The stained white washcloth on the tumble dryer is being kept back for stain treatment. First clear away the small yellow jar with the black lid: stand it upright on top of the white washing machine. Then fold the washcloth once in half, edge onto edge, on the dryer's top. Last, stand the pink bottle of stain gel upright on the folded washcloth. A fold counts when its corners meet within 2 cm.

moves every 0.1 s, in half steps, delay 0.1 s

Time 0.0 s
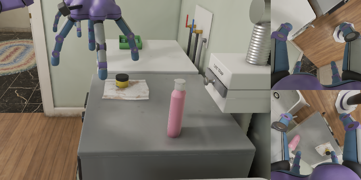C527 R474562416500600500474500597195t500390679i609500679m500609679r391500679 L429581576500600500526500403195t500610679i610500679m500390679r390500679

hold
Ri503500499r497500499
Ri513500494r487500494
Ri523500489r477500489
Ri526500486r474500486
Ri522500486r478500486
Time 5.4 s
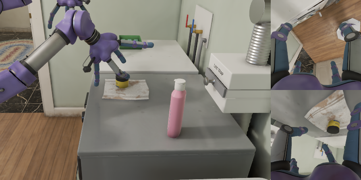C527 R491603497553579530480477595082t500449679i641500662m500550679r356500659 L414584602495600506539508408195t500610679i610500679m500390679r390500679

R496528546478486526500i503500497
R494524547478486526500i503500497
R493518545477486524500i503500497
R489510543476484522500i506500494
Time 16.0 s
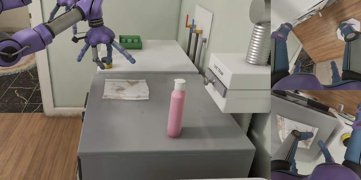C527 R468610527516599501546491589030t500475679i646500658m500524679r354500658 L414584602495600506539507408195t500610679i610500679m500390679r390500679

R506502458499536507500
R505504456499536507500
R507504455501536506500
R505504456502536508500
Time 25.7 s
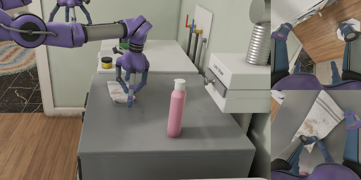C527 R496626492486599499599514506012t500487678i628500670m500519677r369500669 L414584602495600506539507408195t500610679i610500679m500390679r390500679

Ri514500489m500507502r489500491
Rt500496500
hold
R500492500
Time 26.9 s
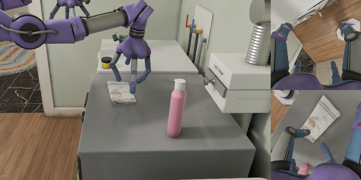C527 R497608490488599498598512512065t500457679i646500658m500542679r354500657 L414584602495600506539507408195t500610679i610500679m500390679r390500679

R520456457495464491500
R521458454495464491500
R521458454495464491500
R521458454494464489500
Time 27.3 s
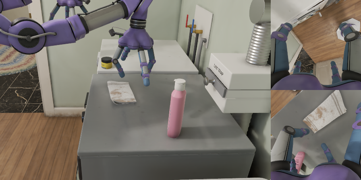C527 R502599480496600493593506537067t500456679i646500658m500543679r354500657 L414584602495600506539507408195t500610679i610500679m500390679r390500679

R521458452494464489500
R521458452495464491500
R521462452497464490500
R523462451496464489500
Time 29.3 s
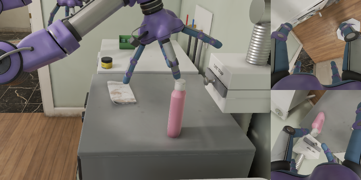C527 R531573427540591504488500599068t500456679i646500658m500543679r354500657 L414584602495600506539507408195t500610679i610500679m500390679r390500679

hold
hold
R508520502t500503500m500496500
R518538504t500505500m500494500
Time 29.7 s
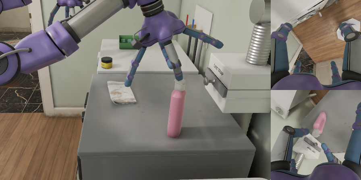C527 R531574427540591504489500599066t500457679i646500658m500543679r354500657 L414584602495600506539507408195t500610679i610500679m500390679r390500679

R520544503503500501500t500505500
R517538502t500502499m500496498r501500501
R514534501t500508497i496500504m500488495r504500504
R513532502t500504500i501500500m500496500r500500501
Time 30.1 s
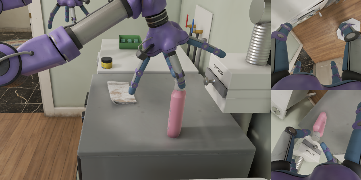C527 R535582427540592505489499599056t500461678i646500658m500537678r354500658 L414584602495600506539507408195t500610679i610500679m500390679r390500679

R508520502499500498500t500502501
R503508501m500504502
Rt500506498i499500501m500491497r501500501
Rt500504500i501500499m500496500r499500498
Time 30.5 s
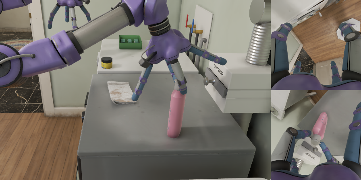C527 R536585428540591505489500599049t500465679i645500659m500534678r356500659 L414584602495600506539507408195t500610679i610500679m500390679r390500679

Rt500503501m500497501
Rt500502502m500499502
Rt500504501m500497501
Rt500505500m500495500
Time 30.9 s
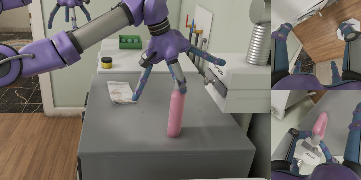C527 R536585428540591505489500599038t500471679i644500659m500528679r359500662 L414584602495600506539507408195t500610679i610500679m500390679r390500679

Rt500506500m500495500
Rt500506500m500495500
Rt500506500m500495500
Rt500502499m500498499
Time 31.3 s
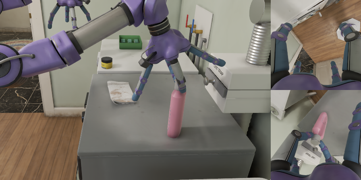C527 R536585428540591505489500599029t500476680i644500659m500524680r360500662 L414584602495600506539507408195t500610679i610500679m500390679r390500679

Rt500508495i500500499m500488493r496500497
Rt500515491i496500503m500479487r501500500
R500500500t500519489i493500506m500473484r505500504
Ri493500505m500475485r508500506
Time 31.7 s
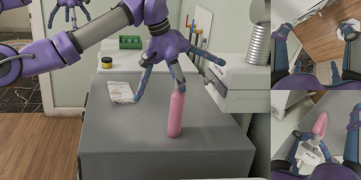C527 R536585428540591505489500599025t500478679i637500665m500523678r361500663 L414584602495600506539507408195t500610679i610500679m500390679r390500679

Ri495500504r508500506
Ri495500503r508500506
Ri494500504r508500505
Rr507500505
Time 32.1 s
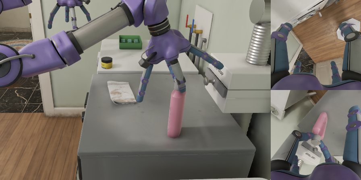C527 R536585428540591505489500599025t500478678i630500670m500523678r370500670 L414584602495600506539507408195t500610679i610500679m500390679r390500679

Ri494500504r504500502
Rr503500502
Rr499500499
Ri499500500
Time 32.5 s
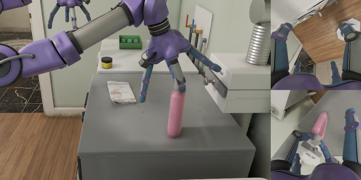C527 R536585428540591505489500599025t500478678i625500674m500523678r378500675 L414584602495600506539507408195t500610679i610500679m500390679r390500679

R500496500
hold
Ri497500501
Ri496500502m499475485
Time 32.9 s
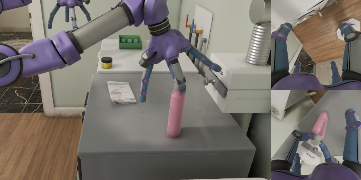C527 R536585427540591505489500599025t500478678i624500674m500523678r377500675 L414584602495600506539507408195t500610679i610500679m500390679r390500679

Ri495500502
R498486501500498500500i495500502
R498466501500496500500
R493450508500494500500i497500501
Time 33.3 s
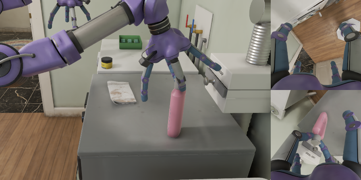C527 R536582428540591506487500599025t500478678i617500676m500523678r377500674 L414584602495600506539507408195t500610679i610500679m500390679r390500679

R483448523500492500500
R470460544500490500500
R456478565500488500500
R447494577501488502500
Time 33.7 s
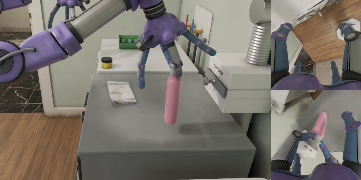C527 R530574436540591508480500598025t500478678i616500677m500523678r376500674 L414584602495600506539507408195t500610679i610500679m500390679r390500679

R444498581501488502500
R444498581498486501500
R445498583498486501500
R445498583501488502500
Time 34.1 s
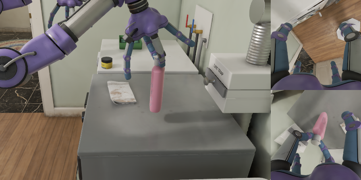C527 R518574454539591511471500596025t500478678i616500677m500523678r376500674 L414584602495600506539507408195t500610679i610500679m500390679r390500679

R444498581501488502500
R444498581501486502500
R444498581501486502500
R444498581500486500500
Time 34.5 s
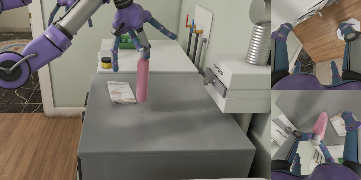C527 R506574471538591516462500593025t500478678i616500677m500523678r376500674 L414584602495600506539507408195t500610679i610500679m500390679r390500679

R446496580500488500500
R446496580501488502500
R446498580499486503500
R451504573500488500500
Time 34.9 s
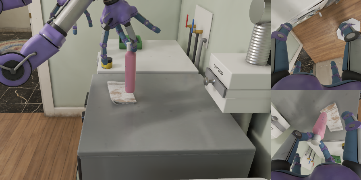C527 R493574490536591519452500588025t500478678i616500677m500523678r376500674 L414584602495600506539507408195t500610679i610500679m500390679r390500679

R461512558500490500500
R473524538500492500500
R486534519501494502500
R495530507501496502500
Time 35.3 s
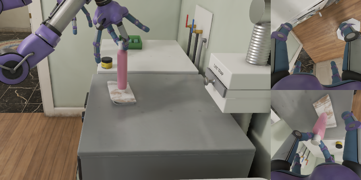C527 R488579497535591521448500586025t500478678i616500677m500523678r376500674 L414584602495600506539507408195t500610679i610500679m500390679r390500679

hold
R500500500500498500500
hold
hold
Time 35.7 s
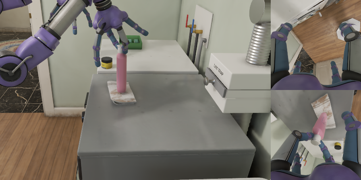C527 R488581497534592522447500585025t500478678i616500677m500523678r376500674 L414584602495600506539507408195t500610679i610500679m500390679r390500679

R500500500
R500504500
R500508500
R500508500
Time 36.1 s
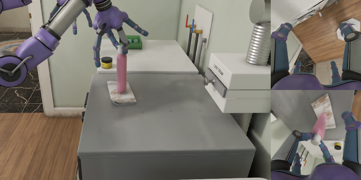C527 R488582497534592522447500585025t500478678i616500677m500523678r376500674 L414584602495600506539507408195t500610679i610500679m500390679r390500679

R499510498
R499510498
R500510500
R500512500
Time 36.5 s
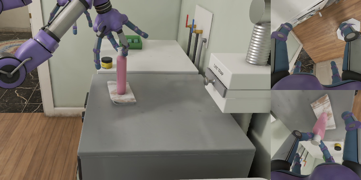C527 R488584497534591522447500585025t500478678i616500677m500522678r376500674 L414584602495600506539507408195t500610679i610500679m500390679r390500679

R500498500
hold
R500500500
hold
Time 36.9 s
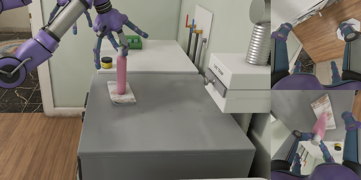C527 R488583497534592522447500585025t500478678i616500677m500522678r376500674 L414584602495600506539507408195t500610679i610500679m500390679r390500679

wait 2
Rt500516491m499476486
R500502500t500508496m499488494r497500498
Rt500499500m500500501r499500500
Rt500498500m500502500
R500500500t500496500m500504500
Rt500489499i510500495m500512499r492500495
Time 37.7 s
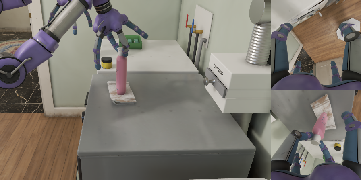C527 R488583497534592522447500585030t500475679i616500677m500525678r376500674 L414584602495600506539507408195t500610679i610500679m500390679r390500679

Rt500475500i517500491m500525500r486500491
Ri517500490r484500489
Ri516500489
Rt500496500i513500491r491500492
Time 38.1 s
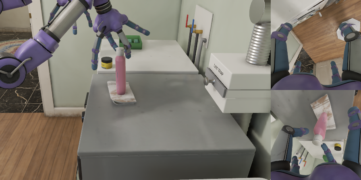C527 R488584497534592522447500585078t500450679i636500665m500549678r361500663 L414584602495600506539507408195t500610679i610500679m500390679r390500679

Ri511500492r493500494
Ri507500495
Ri503500497r497500497
R496490497
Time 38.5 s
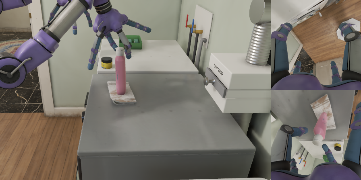C527 R488583497534592522447500585080t500450679i645500658m500550678r355500658 L414584602495600506539507408195t500610679i610500679m500390679r390500679

R490476494i501500499
R486464492
R486460492
R486460492499500498500
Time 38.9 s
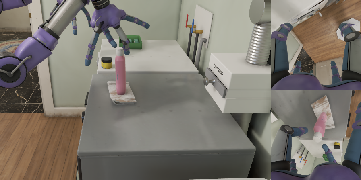C527 R486577496534591522447500585080t500450679i646500657m500550678r354500657 L414584602495600506539507408195t500610679i610500679m500390679r390500679

R485460490501500497500
R481454490505500493500
R477444487508500486500
R476446486510500485500
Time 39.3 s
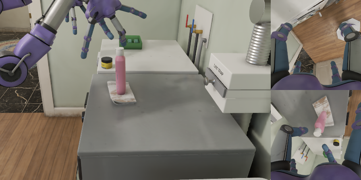C527 R482567494540588525447500585080t500450679i646500657m500550678r354500657 L414584602495600506539507408195t500610679i610500679m500390679r390500679

R481452486508500486500
R488470491506500490500
R495486498
hold
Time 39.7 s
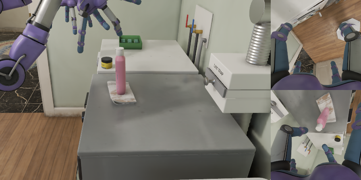C527 R479559492547584529447500585080t500450679i646500657m500550678r354500657 L414584602495600506539507408195t500610679i610500679m500390679r390500679

hold
hold
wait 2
R500502500
hold
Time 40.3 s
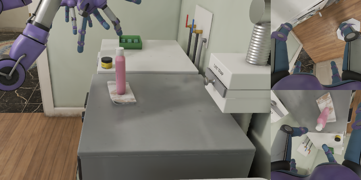C527 R479560492546584529447500585080t500450679i646500657m500550678r354500657 L414584602495600506539507408195t500610679i610500679m500390679r390500679

hold
hold
hold
hold
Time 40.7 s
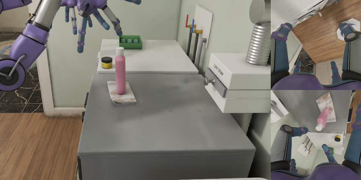C527 R479560492546584529447500585080t500450679i646500657m500550678r354500657 L414584602495600506539507408195t500610679i610500679m500390679r390500679

hold
hold
hold
hold
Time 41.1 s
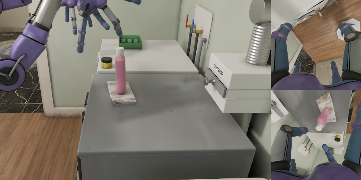C527 R479560492546584529447500585080t500450679i646500657m500550678r354500657 L414584602495600506539507408195t500610679i610500679m500390679r390500679

hold
hold
hold
hold
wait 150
done
